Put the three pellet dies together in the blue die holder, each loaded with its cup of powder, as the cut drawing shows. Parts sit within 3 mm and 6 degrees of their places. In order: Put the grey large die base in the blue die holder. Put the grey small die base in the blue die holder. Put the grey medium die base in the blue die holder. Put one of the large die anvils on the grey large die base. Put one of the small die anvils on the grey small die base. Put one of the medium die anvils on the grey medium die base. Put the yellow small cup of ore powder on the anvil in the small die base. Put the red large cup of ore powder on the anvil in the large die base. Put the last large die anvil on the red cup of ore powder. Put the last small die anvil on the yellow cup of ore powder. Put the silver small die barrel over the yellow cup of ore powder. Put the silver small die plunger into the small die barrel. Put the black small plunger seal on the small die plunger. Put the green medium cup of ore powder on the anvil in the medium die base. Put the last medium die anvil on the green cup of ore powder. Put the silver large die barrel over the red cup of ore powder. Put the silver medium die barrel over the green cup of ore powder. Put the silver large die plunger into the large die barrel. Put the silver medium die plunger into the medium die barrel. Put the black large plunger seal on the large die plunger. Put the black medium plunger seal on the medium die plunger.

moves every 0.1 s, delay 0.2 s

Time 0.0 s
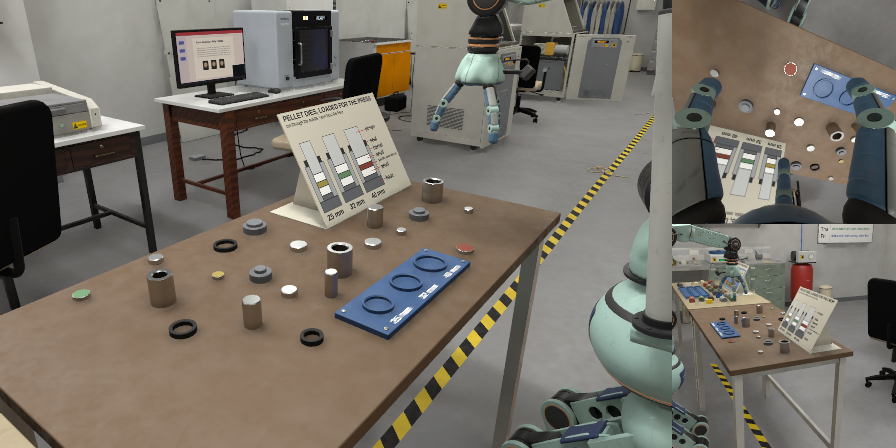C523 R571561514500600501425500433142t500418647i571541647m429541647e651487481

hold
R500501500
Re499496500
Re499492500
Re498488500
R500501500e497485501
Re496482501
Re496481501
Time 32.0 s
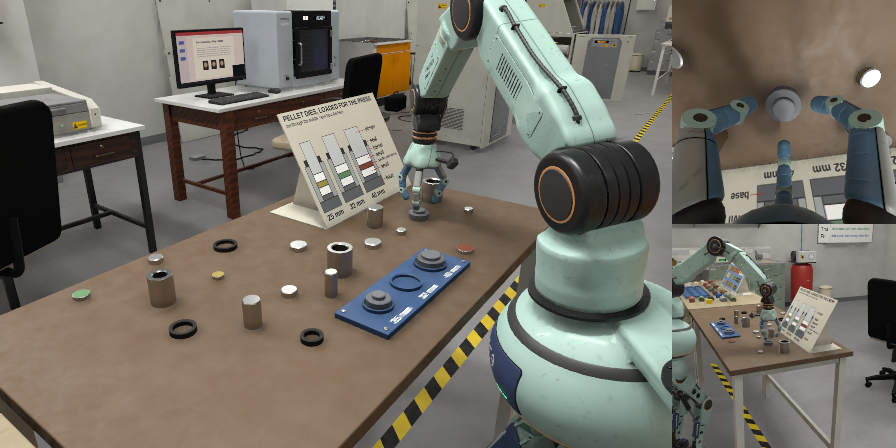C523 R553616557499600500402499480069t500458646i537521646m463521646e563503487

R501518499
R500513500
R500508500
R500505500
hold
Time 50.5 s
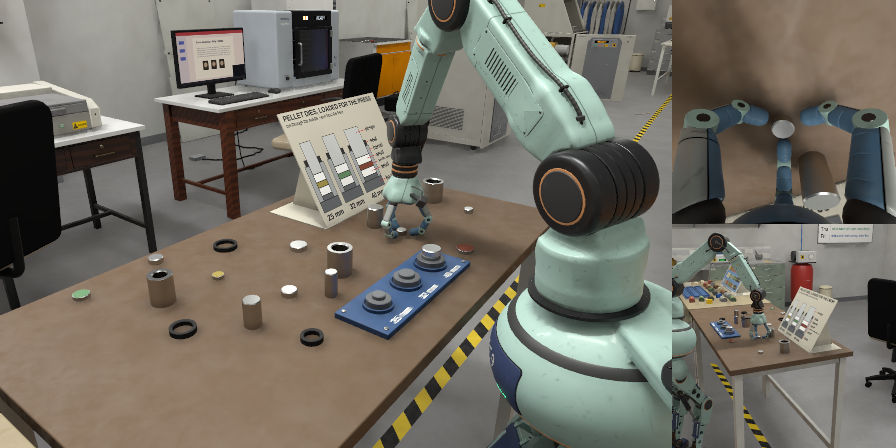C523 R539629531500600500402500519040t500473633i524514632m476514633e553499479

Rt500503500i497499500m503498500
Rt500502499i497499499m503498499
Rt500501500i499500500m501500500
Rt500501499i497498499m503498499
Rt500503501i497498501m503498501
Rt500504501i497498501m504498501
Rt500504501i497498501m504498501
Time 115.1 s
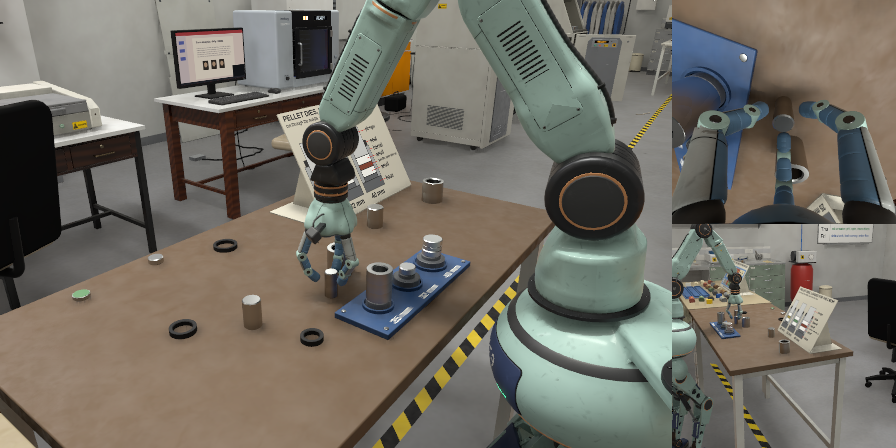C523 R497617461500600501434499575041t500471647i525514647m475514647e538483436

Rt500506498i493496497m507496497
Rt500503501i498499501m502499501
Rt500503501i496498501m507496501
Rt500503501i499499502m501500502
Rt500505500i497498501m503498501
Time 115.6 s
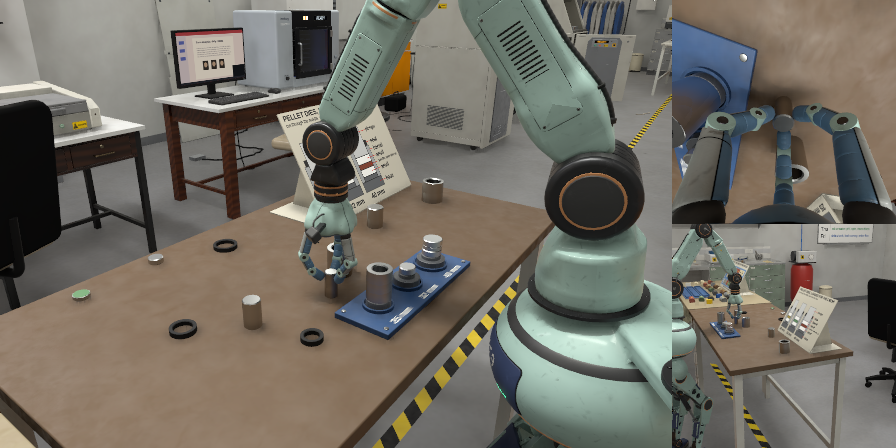C523 R497617461500600501434499575025t500479646i518510646m483510645e538483436

Rt500505498i494497497m506497497
Rt500512493i484491490m517490490
Rt500515492i481489488m520489488
Rt500513494i483490490m517490490
Rt500515493i482489489m519489488
R500499500i480489488m520489487
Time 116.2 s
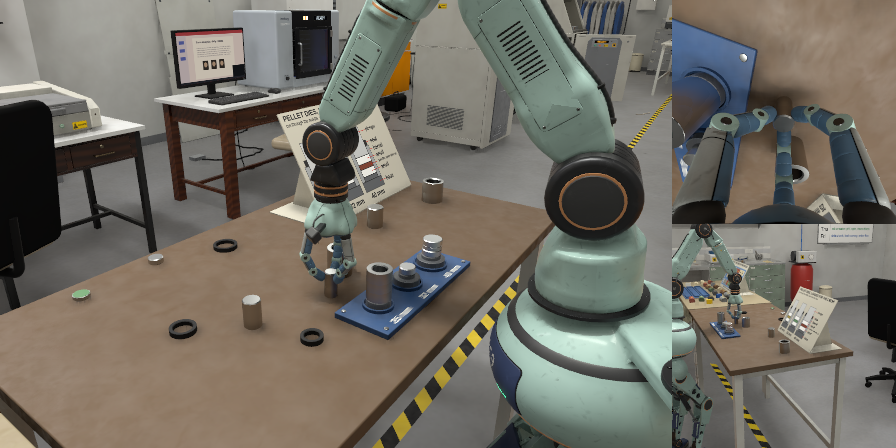C523 R497617461500600501434499575019t500482646i515509646m485508646e538483436

R500495500t500516492
R501490500
R504483498i480488487
R509476496
R515469494499500500500t500518490i477487485m522487485
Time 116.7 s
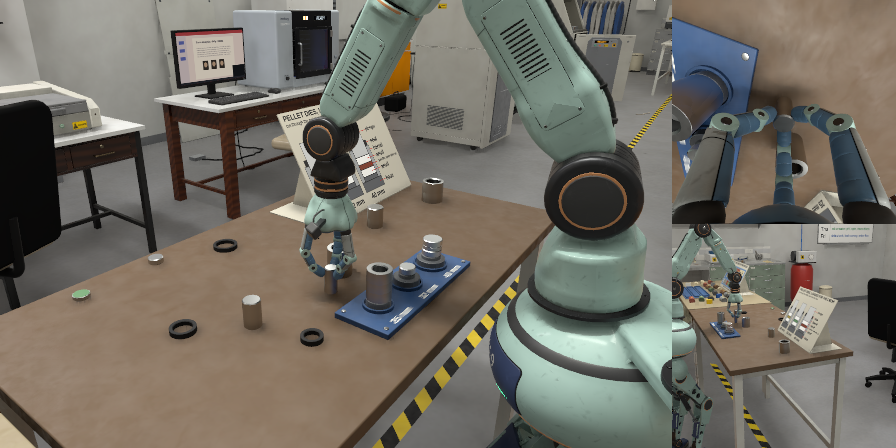C523 R497614461500600501434499575019t500482646i515509646m486508646e540482435

R520464492t500521489i474486483m525485483
R523462491t500523487i472484480m527484480
R525464490
R526475489t500522488
R527487489
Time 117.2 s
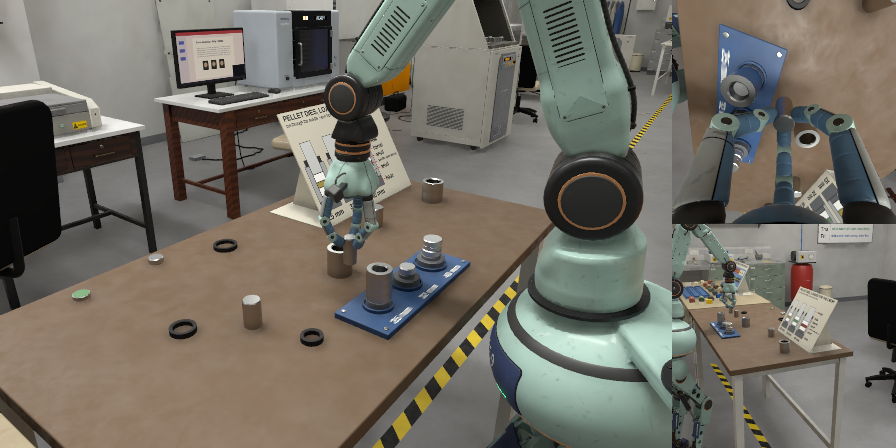C523 R507596457499600500434499575018t500483646i515509646m486508646e557472427

R524496491
R518500493
R510501496
hold
hold
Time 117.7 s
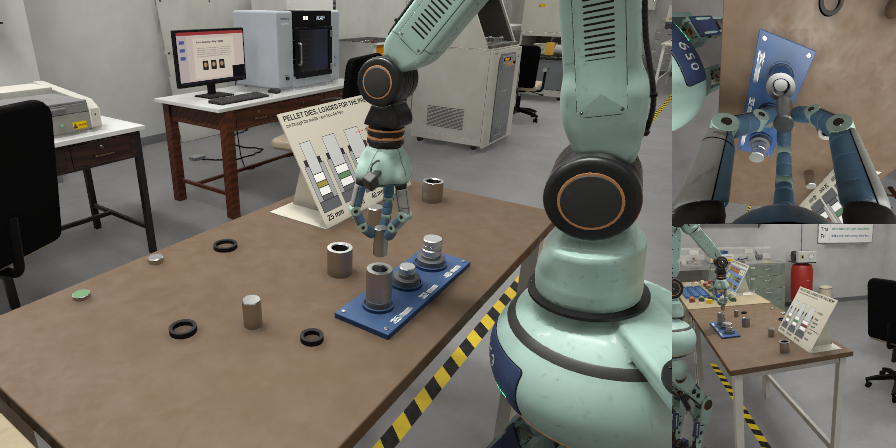C523 R519591452499600500434499575018t500482646i515509646m486508646e571468419

hold
R498502492
R496505486
R496506489
R499507495499500500500
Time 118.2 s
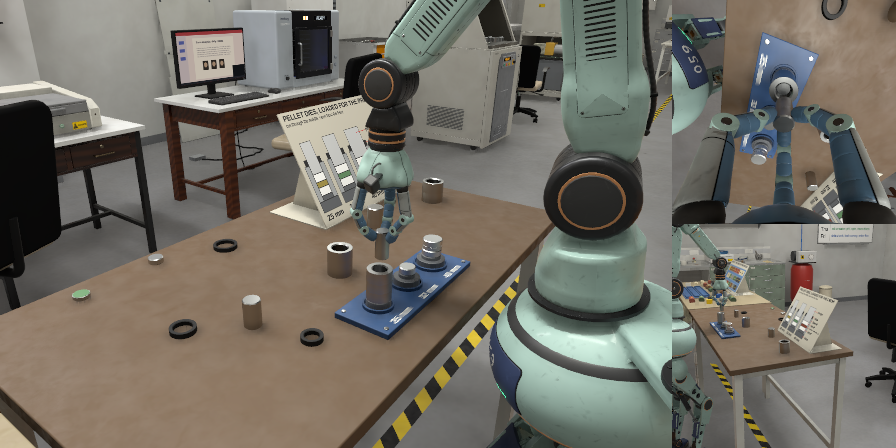C523 R519592449500600500434500575018t500482646i515509646m486508646e571468419

R500507498
R500507500
R500509500
R500510500
R500507500
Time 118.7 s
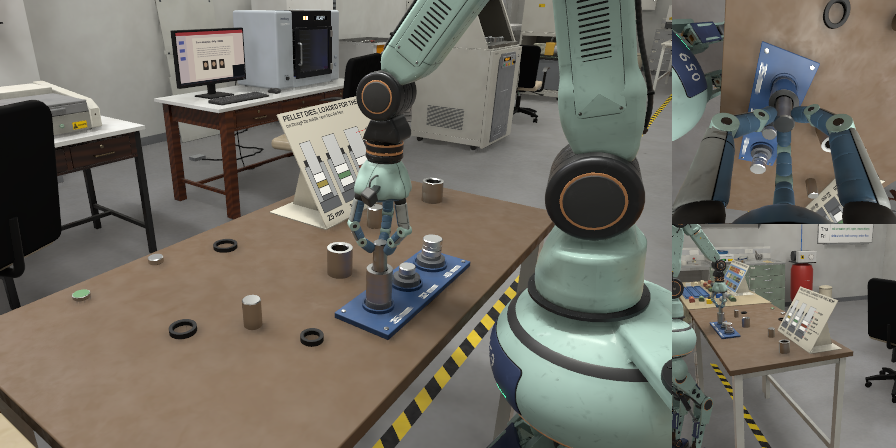C523 R518597447500600499434500575018t500482646i515509646m486508646e568468421

R500505500t500517491i478487486m522488486
Rt500506497i492495496m508496496
Rt500499500i501500500m499500500
Rt500497500i502502500m497501500
Rt500495500i504502500m496502500
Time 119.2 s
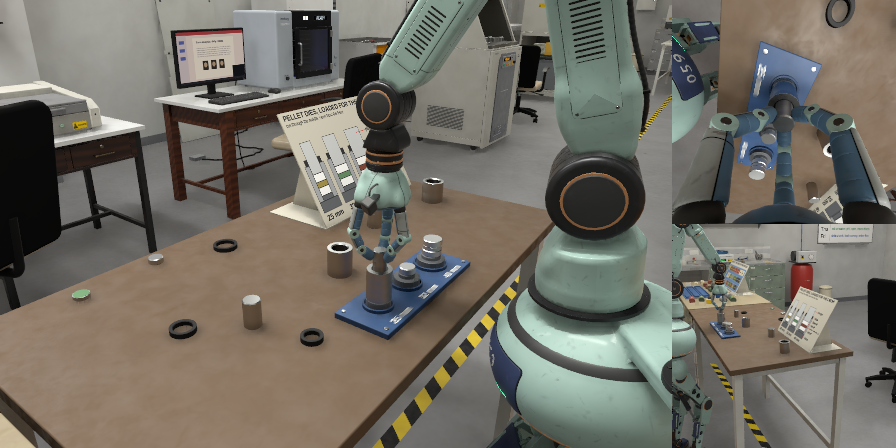C523 R518600447500600499434500575020t500482646i516509646m486509646e565469422

Rt500492500i507504500m492505500
Rt500494500
Rm495503501
Rt500500501
hold
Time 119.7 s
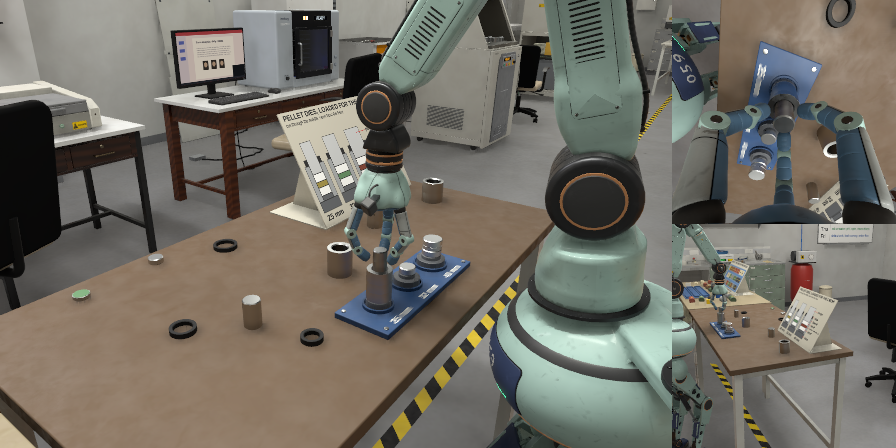C523 R518600447500600499434500575035t500474646i522513646m478513646e565469422

hold
Ri500499500
hold
R500499500
R500492500t500499500
R499484499
R493479495
R486478489t500494500i505503501m495503500
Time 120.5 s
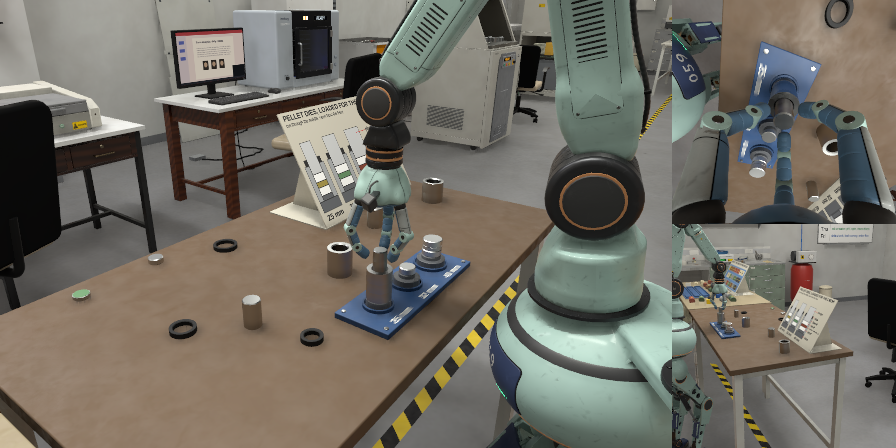C523 R518597447500600499434500575038t500473647i524513646m476514647e567469421

R476491482t500491500i507505501m493504500
R468507477
R467523477i504503500m496502500
R472534479500500500500
R474540481
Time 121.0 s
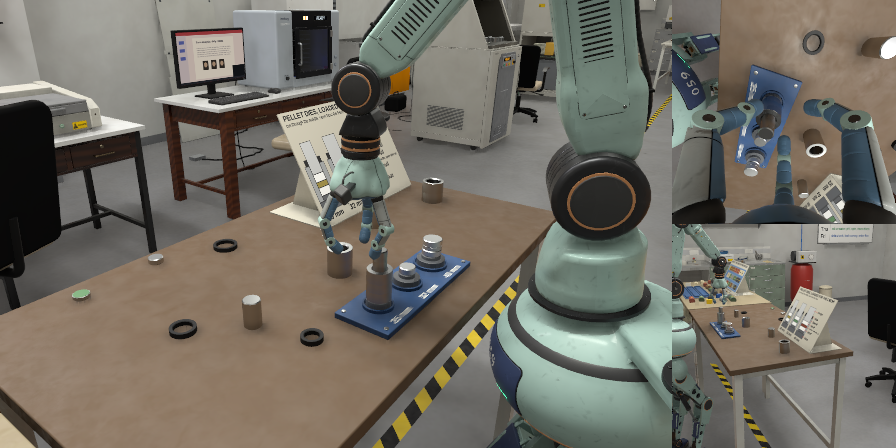C523 R506593439500600500434500575054t500464647i530517647m470517647e566469420

R475539482
R477536483
R481532485500500501500
R486526489
R490519492
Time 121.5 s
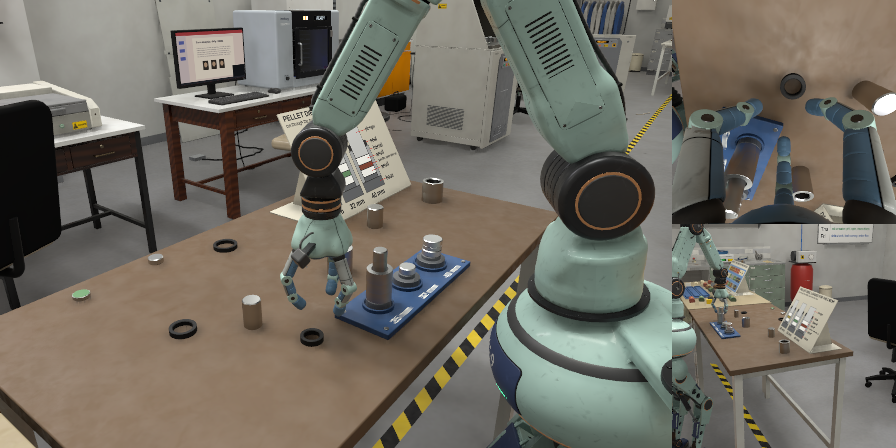C523 R493612429501600500434500575056t500464647i531518647m469518647e542478422

R495510496
hold
hold
hold
R500503500
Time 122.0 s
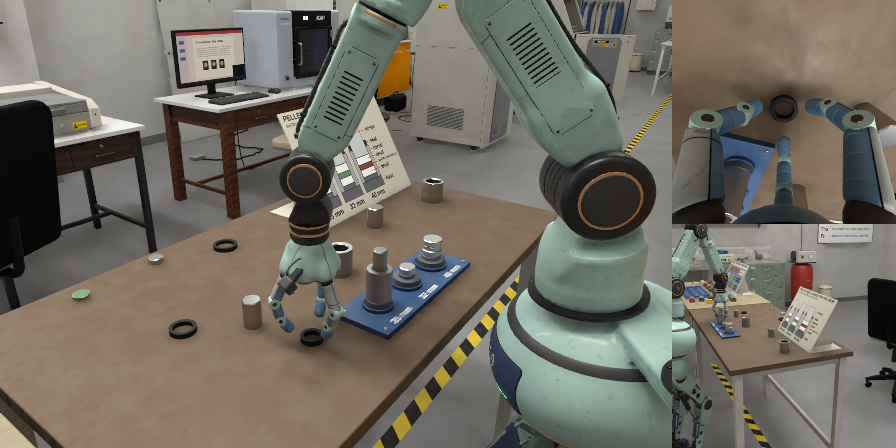C523 R489620426500600500434500575056t500464647i531518647m469518647e533484421

R499507500
R499510500
R500511500
R500508500
R500505500
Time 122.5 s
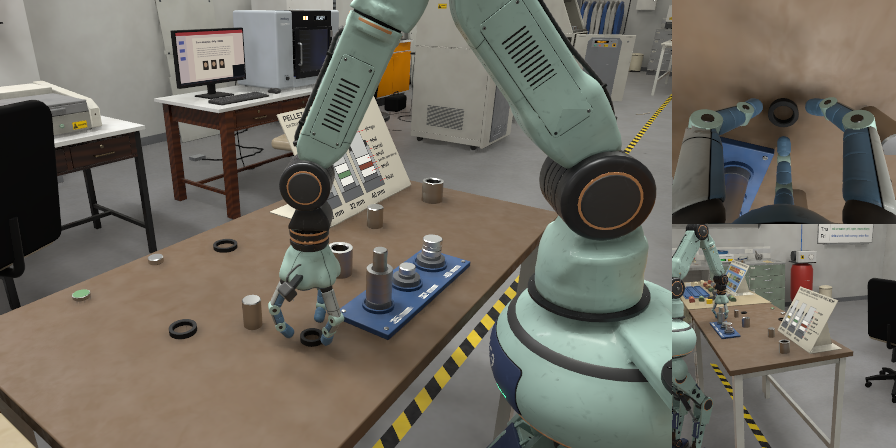C523 R488624426500600500434500575056t500464647i531518647m469518647e531485421

hold
hold
Rt500505500i496497500m504498500
Rt500505499i495497499m505497499
Rt500504500i496498500m504498500
Rt500504499i496497499m505497499
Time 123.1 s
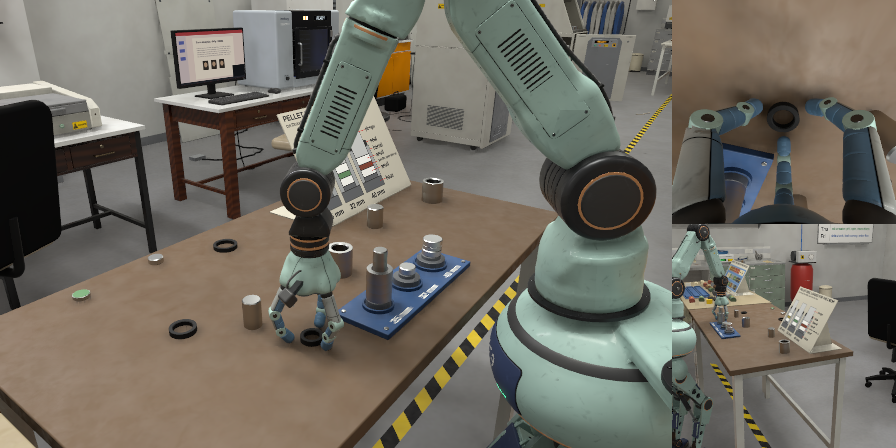C523 R488626426500600500434500575056t500464647i531518647m469518647e529487421

Rt500504500i497498500m504498500
Rt500505500i496498500m504498500
Rt500504500i496498500m503498500
Rt500505500i496498500m504498500
Rt500505500i496498500m504498500
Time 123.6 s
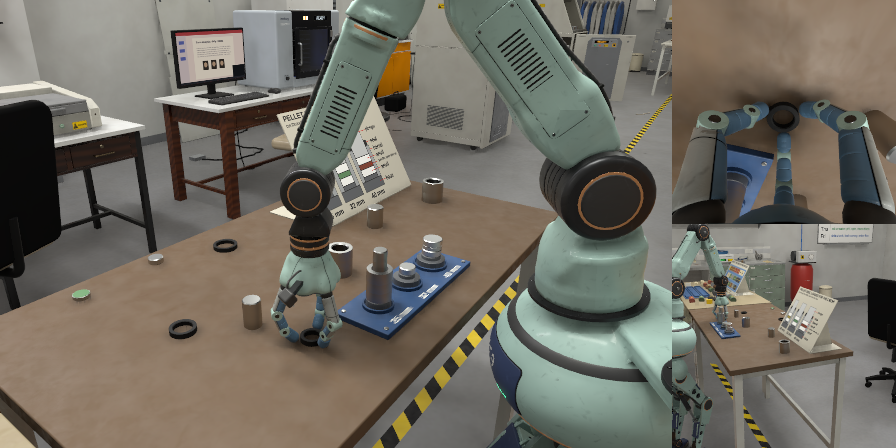C523 R488626426500600500434500575040t500472646i524514646m476514646e529487421

Rt500502499i498499499m502499499
Rt500505498i493496497m507496497
Rt500509496i488493494m511493494
Rm512493494
Ri489493495m511494495
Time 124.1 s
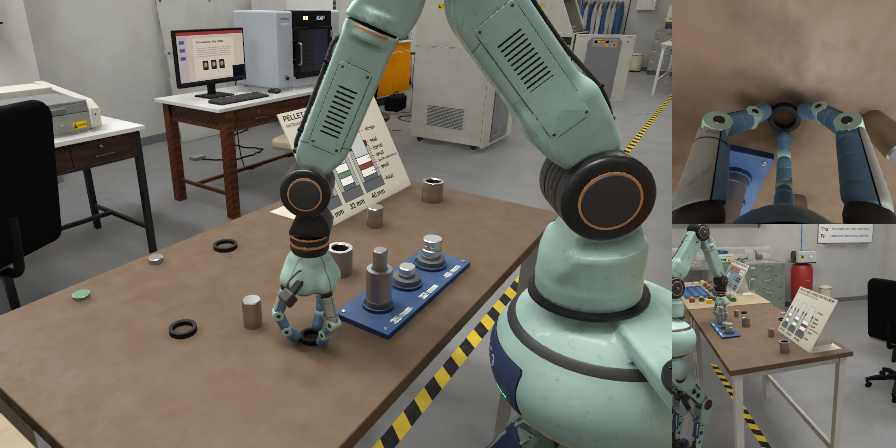C523 R488626426500600500434500575034t500475646i522513646m478513646e529487421

hold
hold
R500495500
R501489501
R505482504500499500500
R510475509500498500500
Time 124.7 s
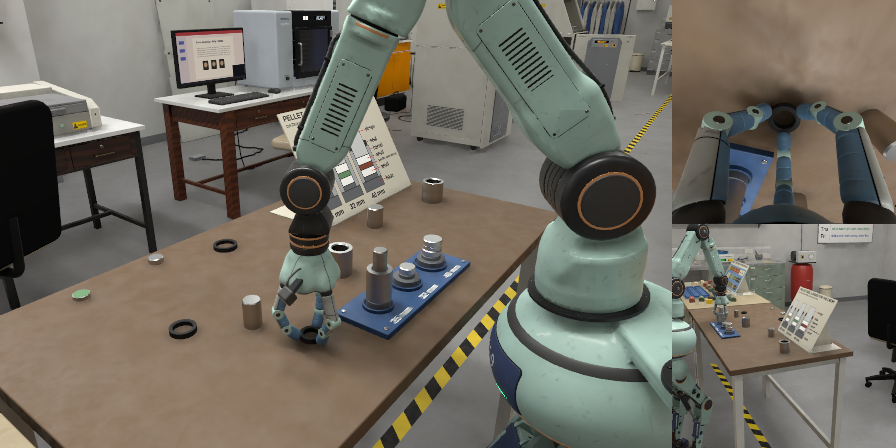C523 R488625426500600500434500575033t500475646i521512646m479512646e530486421

R517468515500498500500
R523463520500497500500
R525460523500497499500
R526459523500497499500
R526459523500496499500
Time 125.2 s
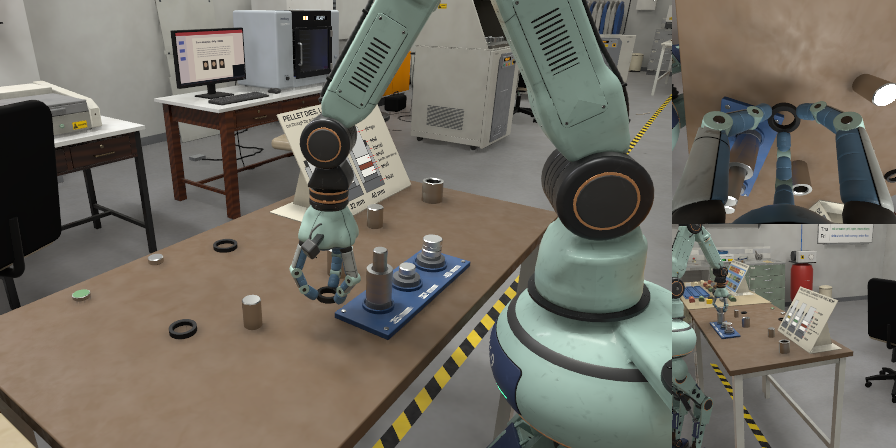C523 R497607433499600500430499572033t500475646i521512646m479512646e546476422

R527463524500496499500
R528477526500497499500
R529492527500497499500
R524501522501497499500
R517504516501497499500
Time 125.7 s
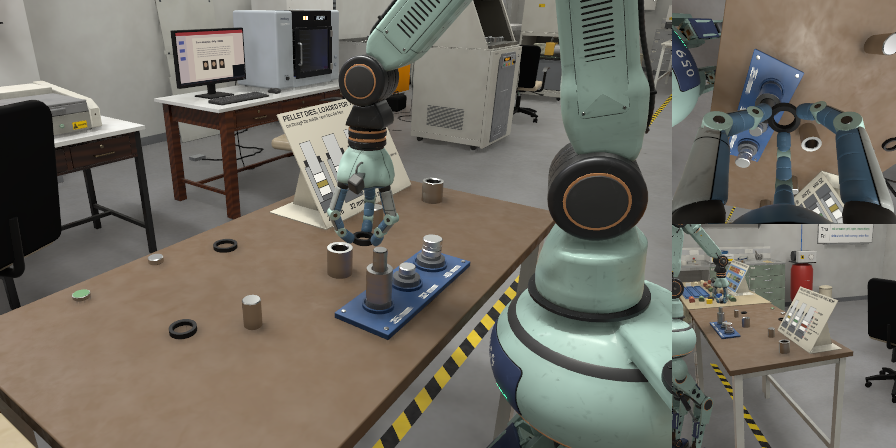C523 R512590447499600499426500567033t500475646i521512646m479512646e569468420

R510503509
hold
hold
hold
R499503491
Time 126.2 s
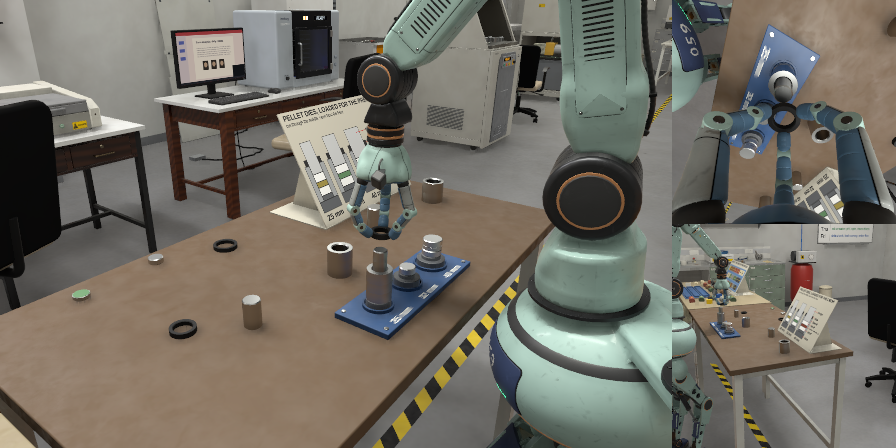C523 R519591452500600500424500565033t500475646i521512646m479512646e571468420

R498506482
R498507485
R499508494500501501500
R500507499500508500500
R500506500500514500500
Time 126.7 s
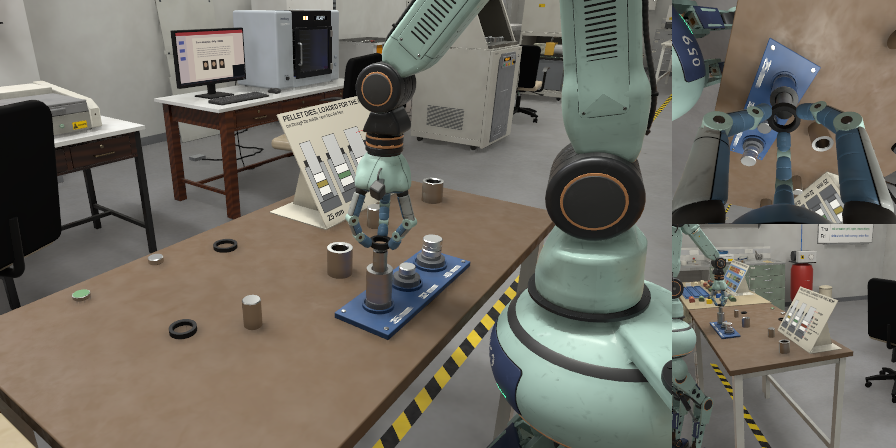C523 R518593447500600500424500565033t500475646i521512646m479512646e571468419

R500505499500517500500
R500505499499516500500
R500509500500510500500
R500514500
R500516500
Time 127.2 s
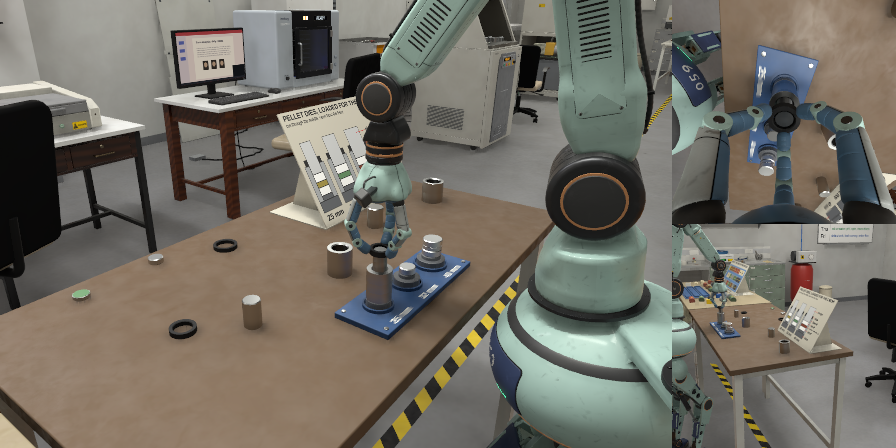C523 R518597447500600500443500582033t500475646i521512646m479512646e568468421

R500515500
R500510500500500501500
R500506500t500507497i492495497m508496497
Rt500502499i497498499m503499499
Rt500499500i501500500m499500500
